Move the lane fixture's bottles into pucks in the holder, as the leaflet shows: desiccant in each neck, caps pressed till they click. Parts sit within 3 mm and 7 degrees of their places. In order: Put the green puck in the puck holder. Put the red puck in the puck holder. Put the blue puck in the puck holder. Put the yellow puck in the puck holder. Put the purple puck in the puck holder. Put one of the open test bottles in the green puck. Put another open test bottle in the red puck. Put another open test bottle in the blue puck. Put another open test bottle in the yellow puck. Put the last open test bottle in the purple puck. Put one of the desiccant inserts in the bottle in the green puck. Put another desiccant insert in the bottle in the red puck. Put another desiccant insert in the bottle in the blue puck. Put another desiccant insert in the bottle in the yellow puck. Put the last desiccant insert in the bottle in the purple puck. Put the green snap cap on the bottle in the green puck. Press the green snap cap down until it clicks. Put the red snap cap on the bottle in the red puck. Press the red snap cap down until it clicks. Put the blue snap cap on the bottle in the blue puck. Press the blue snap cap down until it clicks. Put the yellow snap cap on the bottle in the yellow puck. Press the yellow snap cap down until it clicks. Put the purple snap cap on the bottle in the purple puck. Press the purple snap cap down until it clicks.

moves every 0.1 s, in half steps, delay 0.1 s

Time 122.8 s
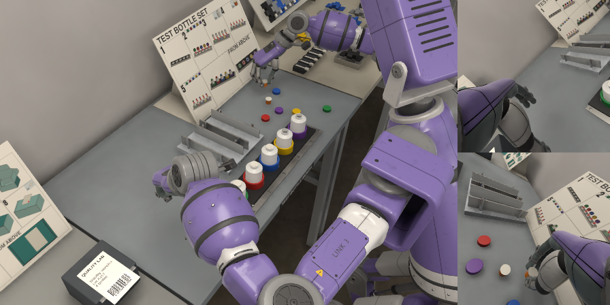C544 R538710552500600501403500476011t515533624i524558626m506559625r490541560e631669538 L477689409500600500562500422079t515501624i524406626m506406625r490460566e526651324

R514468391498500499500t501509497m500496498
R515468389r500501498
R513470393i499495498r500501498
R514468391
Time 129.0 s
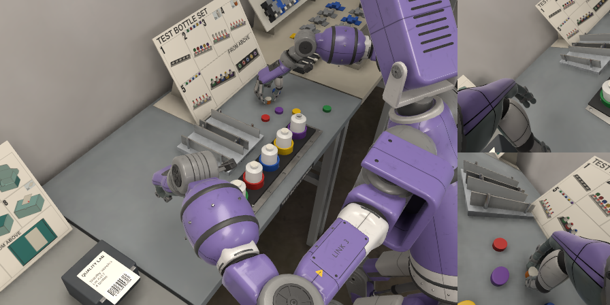C544 R540722547500600500400500493011t515534625i524560626m506561625r490541565e636673537 L477689409500600500562500422079t515501624i524406626m506406625r490460566e526651324

R509462478500498500500t501505498m500497499r500500497
R517452460500496500500r500500497
R526448439500494500500t501506498e531472504
R532448425500490500500t501507498r500501497
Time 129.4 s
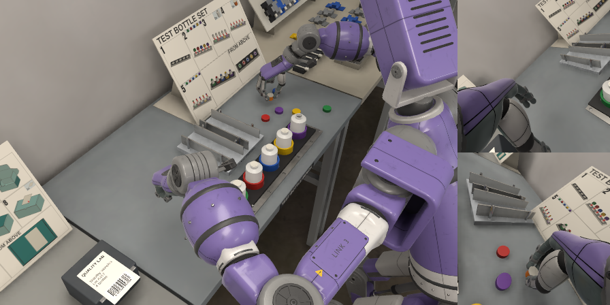C544 R542714541500600500400500492011t515534624i524560626m506561625r490541561e641669538 L477689409500600500562500422079t515501624i524406626m506406625r490460566e526651324

R538450416500488500500t501508498m500497499
R537454418498488499500r500501498
R538456416498488499500r500501498
R537458414498488499500r500501498
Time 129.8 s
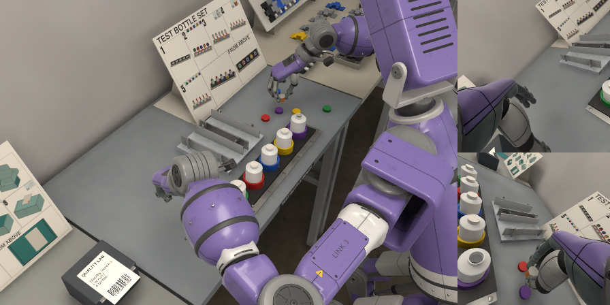C544 R550703524500600501401500484010t515535624i524560626m506561625r490542558e648664538 L477689409500600500562500422079t515501624i524406626m506406625r490460566e526651324

R535468419498490499500
R530480430498492499500
R522500453
R511514474
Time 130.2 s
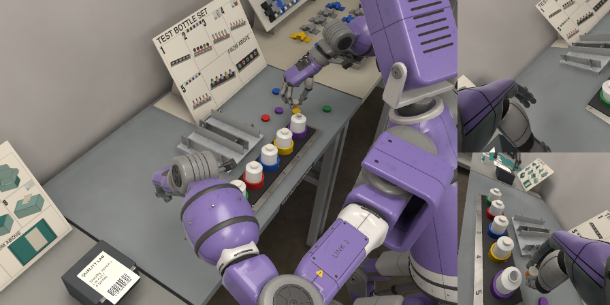C544 R557697508499600501403500477010t515535624i524560626m506561625r490543556e651663537 L477689409500600500562500422079t515501624i524406626m506406625r490460566e526651324

R504512491498498499500t501506499
R502504496t501505499m500498499
Rr500500501
hold
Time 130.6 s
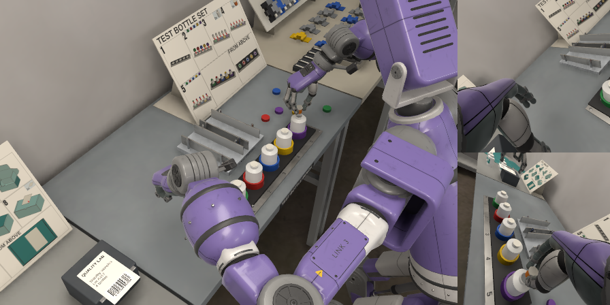C544 R558699505500600500403500476011t515534624i524560626m506561625r490543556e651663537 L477689409500600500562500422079t515501624i524406626m506406625r490460566e526651324

R500502500
R500510500
R502518501
R501520503
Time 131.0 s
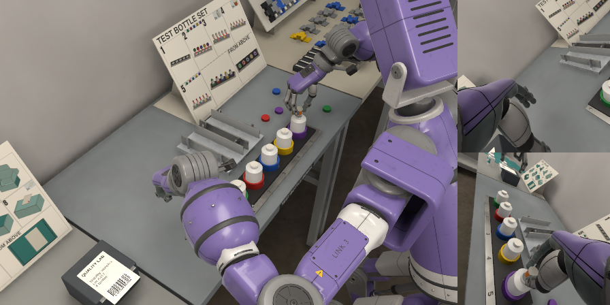C544 R559701505500600500403500476011t515534624i524560626m506561625r490543557e651664537 L477689409500600500562500422079t515501624i524406626m506406625r490460566e526651324

R499518502
R500514500
R500508500
R500504500
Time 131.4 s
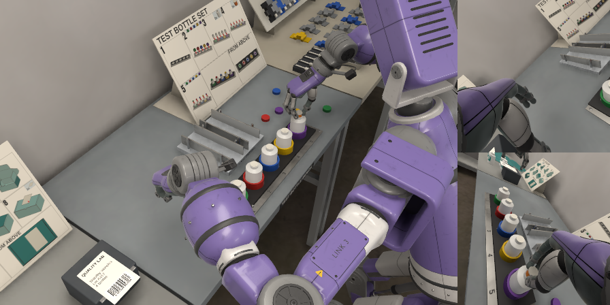C544 R559704506500600500403500476011t515534624i524560626m506561625r490543557e652665537 L477689409500600500562500422079t515501624i524406626m506406625r490460566e526651324

R500504500
Rt501507498m500497499
Rt501508498
Rt501506498
R500504500t500502500i500499500m500499500
Rt500499500i500501500m500501500
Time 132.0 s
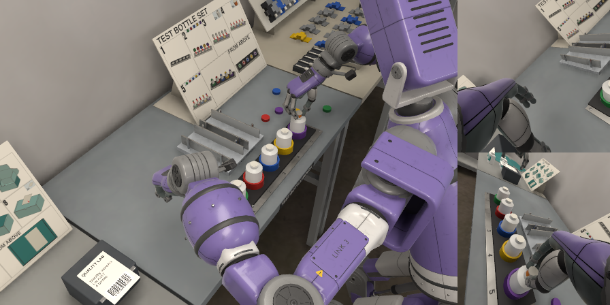C544 R559704506500600500403500476011t515534624i524560626m506561625r490543557e652665537 L477689409500600500562500422079t515501624i524406626m506406625r490460566e526651324

Rt500498500i500501500m500502500
Rt500498500i500502500m500502500
Rt500498500i500503500m500503500
Rt500494500i500506500m500506500r500499501
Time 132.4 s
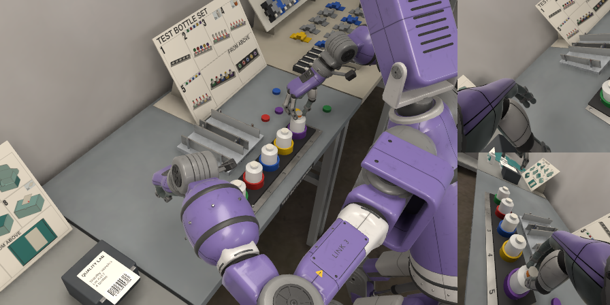C544 R559704506500600500403500476016t515532625i524562626m506563625r490543557e652665537 L477689409500600500562500422079t515501624i524406626m506406625r490460566e526651324

R500502500t500488499i500512499m500511500r500498504
R500498500t500485499i500514499m500513500r500499505
R502488501t500490500i500509500m500508500r500499506
R505476504
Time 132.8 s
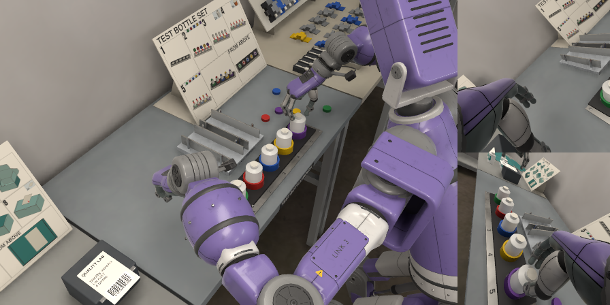C544 R559704506500600500403500476042t515518624i524576625m506576625r490541562e652665537 L477689409500600500562500422079t515501624i524406626m506406625r490460566e526651324

R514466517500502500500m500501500r500499503
R528466532500504500500
R545488548500508500500r500500501
R556512561500512500500
